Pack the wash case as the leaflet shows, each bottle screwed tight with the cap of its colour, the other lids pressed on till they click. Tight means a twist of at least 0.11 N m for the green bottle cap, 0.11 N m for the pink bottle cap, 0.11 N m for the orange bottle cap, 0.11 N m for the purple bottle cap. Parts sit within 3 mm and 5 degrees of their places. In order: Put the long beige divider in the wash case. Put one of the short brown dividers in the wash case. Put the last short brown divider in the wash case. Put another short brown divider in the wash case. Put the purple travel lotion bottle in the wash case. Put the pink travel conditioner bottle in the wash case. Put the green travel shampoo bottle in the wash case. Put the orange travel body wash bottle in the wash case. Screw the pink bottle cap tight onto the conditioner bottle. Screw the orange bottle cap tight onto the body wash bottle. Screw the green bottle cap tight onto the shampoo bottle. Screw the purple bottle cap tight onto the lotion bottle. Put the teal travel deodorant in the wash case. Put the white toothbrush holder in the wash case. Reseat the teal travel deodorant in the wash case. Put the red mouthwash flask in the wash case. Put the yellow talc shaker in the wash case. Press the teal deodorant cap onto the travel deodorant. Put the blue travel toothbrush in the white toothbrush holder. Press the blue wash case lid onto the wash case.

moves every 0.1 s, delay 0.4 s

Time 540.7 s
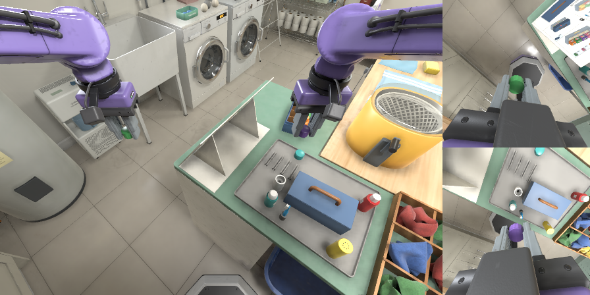C552 R551590330500600500600500500026e588509255 L446591328500600500600500501027e422506256 E500552

B500500581
B500500579
B500500576
B500500574
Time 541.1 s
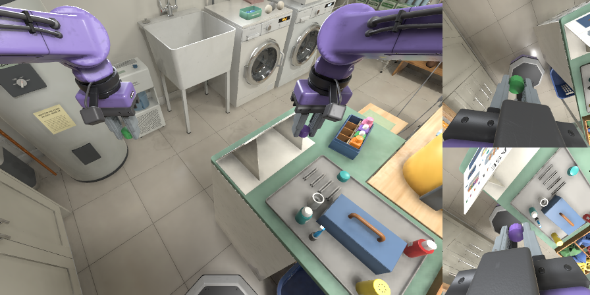C552 R551590330500600500600500500026e587509258 L446591328500600500600500501027e421506254 E500552

B500500570
B500500567
L501500500 B500500562
B500500558
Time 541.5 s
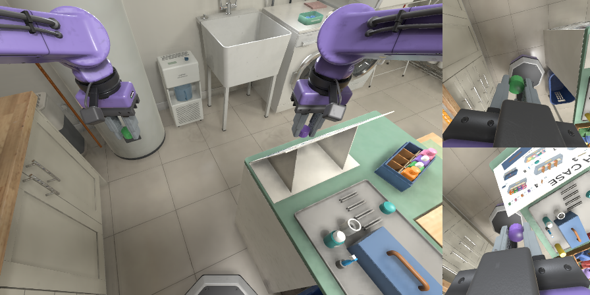C552 R551590330500600500600500500026e588509256 L446591328500600500600500501027e422506256 E500552

B500500554
B500500550
B500500545
R501500499 B500500540
